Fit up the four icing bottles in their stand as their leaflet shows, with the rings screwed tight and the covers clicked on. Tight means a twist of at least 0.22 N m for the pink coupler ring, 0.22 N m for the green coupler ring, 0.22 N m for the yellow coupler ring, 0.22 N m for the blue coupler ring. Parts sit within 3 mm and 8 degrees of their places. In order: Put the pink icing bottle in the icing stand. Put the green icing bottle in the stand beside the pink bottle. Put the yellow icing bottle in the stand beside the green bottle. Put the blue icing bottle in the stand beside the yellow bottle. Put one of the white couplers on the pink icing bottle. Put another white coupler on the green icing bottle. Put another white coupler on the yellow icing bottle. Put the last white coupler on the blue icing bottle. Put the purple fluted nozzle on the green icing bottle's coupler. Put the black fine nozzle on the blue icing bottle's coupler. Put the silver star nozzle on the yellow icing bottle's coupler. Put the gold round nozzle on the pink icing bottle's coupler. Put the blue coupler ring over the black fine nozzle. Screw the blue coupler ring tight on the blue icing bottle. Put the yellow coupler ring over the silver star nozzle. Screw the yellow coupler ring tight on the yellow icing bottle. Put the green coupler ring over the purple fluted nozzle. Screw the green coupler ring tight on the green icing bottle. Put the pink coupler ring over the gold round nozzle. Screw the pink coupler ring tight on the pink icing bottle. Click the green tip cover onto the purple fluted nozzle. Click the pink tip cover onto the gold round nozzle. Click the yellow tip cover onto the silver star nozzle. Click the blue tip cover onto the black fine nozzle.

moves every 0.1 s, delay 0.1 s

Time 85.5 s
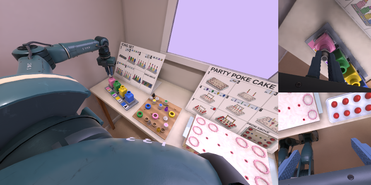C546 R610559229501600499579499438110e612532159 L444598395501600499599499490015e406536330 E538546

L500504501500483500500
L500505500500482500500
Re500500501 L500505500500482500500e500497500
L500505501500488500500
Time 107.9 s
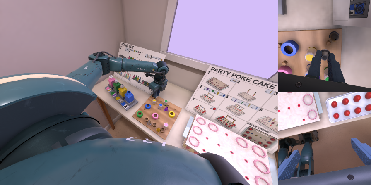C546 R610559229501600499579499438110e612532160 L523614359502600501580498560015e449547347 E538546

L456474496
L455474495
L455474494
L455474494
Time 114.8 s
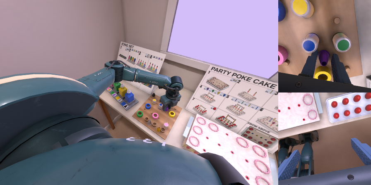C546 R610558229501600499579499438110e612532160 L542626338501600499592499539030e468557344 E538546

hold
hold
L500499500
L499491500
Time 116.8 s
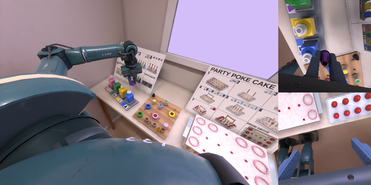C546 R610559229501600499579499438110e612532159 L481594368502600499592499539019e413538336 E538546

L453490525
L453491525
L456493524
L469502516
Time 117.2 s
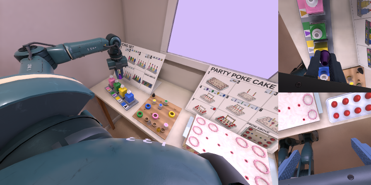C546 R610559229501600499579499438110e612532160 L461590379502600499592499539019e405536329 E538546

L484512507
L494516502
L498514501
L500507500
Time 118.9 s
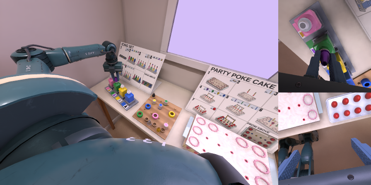C546 R610559229501600499579499438110e612532160 L457601381501600498600499498019e404537329 E538546

L501505500
L500500500
hold
hold
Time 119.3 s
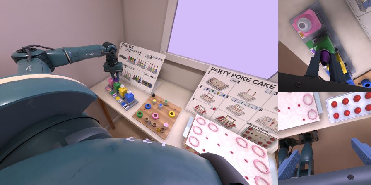C546 R610559229501600499579499438110e612532159 L457601381501600498600499498019e404537329 E538546

hold
hold
hold
L500500500500500500515
L500500500500501500513
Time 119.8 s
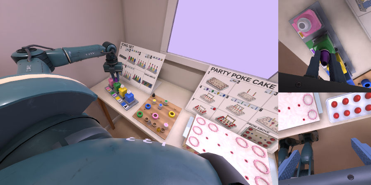C546 R610559229501600499579499438110e612532160 L457601381501600498600499499019e404537329 E538546

hold
hold
L500499500
L500491500
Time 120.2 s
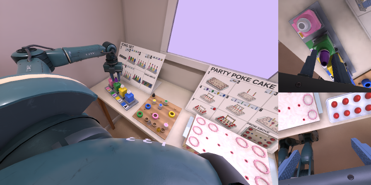C546 R610559229501600499579499438110e612532160 L457601381501600498600499498032e404537329 E538546

L502482500
L511475498
L521476495
L533491494
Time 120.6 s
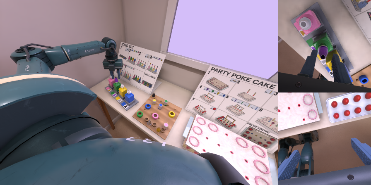C546 R610559229501600499579499438110e612532160 L460593381501600499600499498032e406537330 E538546

L543509493
L548518491
L548519491
L547518491
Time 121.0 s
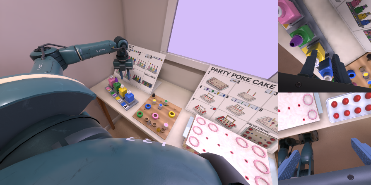C546 R610559229501600499579499438110e612532160 L479596377501600498600499498032e418541338 E538546

L547518491
L546517492e534509513
L547517492501500499500e536506512
L548518492e539509510
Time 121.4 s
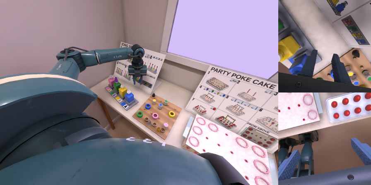C546 R610559229501600499579499438110e612532160 L500604374501600498600499498032e434545344 E538546

L547518492
L543519492
L538520492500500500503
L526518494
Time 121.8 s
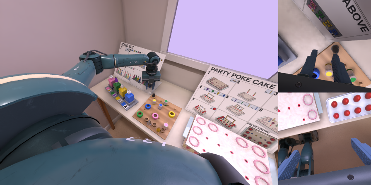C546 R610559229501600499579499438110e612532160 L520612370501600499600499498033e451550347 E538546

L513515497501500500495
L504509499
hold
hold
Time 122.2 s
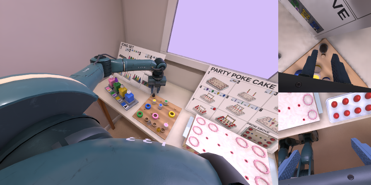C546 R610559229501600499579499438110e612532160 L526618369500600499600500498030e455552346 E538546

hold
hold
L498509500499500500500
L497518501
L497520501
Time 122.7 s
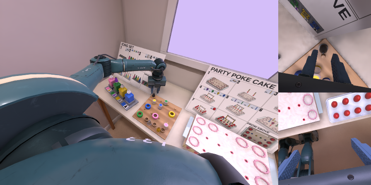C546 R610559229501600499579499438110e612532160 L525621369500600499600500498030e454554346 E538546

L499517501
L500511500
L500504501
hold
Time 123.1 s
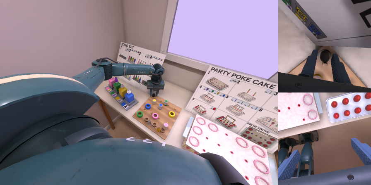C546 R610559229501600499579499438110e612532160 L525627369501600499600499498030e455556345 E538546

hold
L500500500500500500485
hold
hold
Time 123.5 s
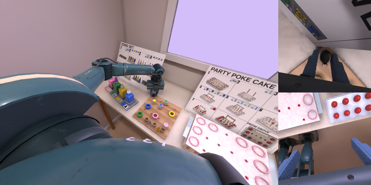C546 R610559229501600499579499438110e612532160 L525627369501600499600499498020e455556345 E538546

hold
L500499500
L499491500500500500495
L496482499
L486474496
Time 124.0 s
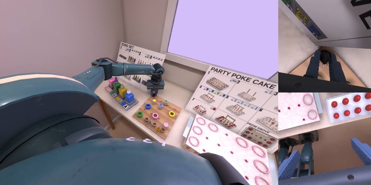C546 R610559229501600499579499438110e612532159 L524624369501600499600499498020e453554346 E538546

L474470492
L466469490
L461471488
L459471488
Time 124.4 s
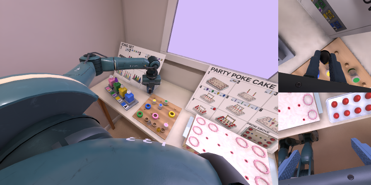C546 R610559229501600499579499438110e612532160 L512611366501600499600499498020e437548345 E538546

L459470488
L459470487
L460470487
L462473487
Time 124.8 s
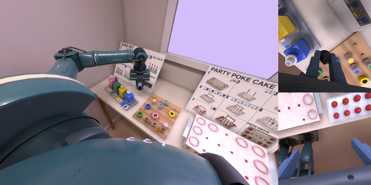C546 R610559229501600499579499438110e612532160 L494598360501600499600499498020e419541339 E538546

L464478488
L475493492
L489508496
L497514498
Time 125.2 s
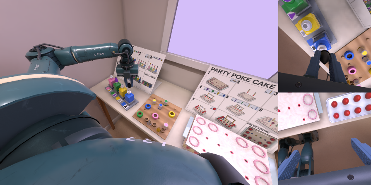C546 R610559229501600499579499438110e612532160 L481592356501600499600499498020e410538333 E538546

L499513499
L500508499
hold
hold
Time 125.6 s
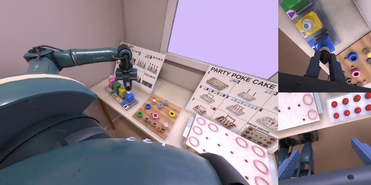C546 R610559229501600499579499438110e612532160 L481596355501600499600499498020e409539333 E538546

hold
L500501500500504500500
L500503499500511500500
L501505498500517500500
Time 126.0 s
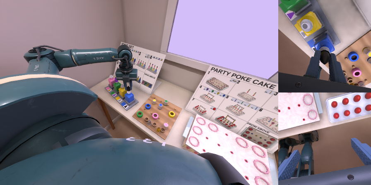C546 R610559229501600499579499438110e612532160 L481597355501600499600499490020e409539333 E538546

L501505499500518500500
L500505500500518500500
L500506500500518500500
L500506500500514500500
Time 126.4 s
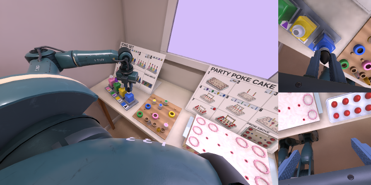C546 R610559229501600499579499438110e612532160 L481599355500600498593499463020e410540333 E538546

L500505500
L500504500
L500505500500500500500
L500504500
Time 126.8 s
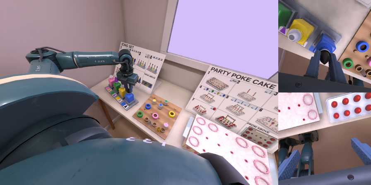C546 R610559229501600499579499438110e612532160 L481601355500600499591499458020e410540333 E538546

L500500500
hold
hold
hold
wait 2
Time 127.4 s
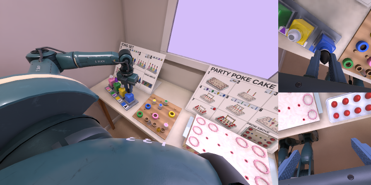C546 R610559229501600499579499438110e612532160 L481601355500600498591499458020e410540333 E538546

L500500500500500500515
L500500500500500500513
hold
hold
L500496500
